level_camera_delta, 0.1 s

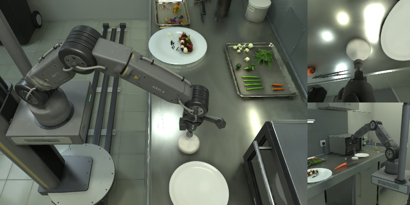R 120 764 439, 0 100 0, 0 0 -100, 40. Base. Camera 1745, -1 79 61, 100 1 0

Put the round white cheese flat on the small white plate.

R500505500500500500500
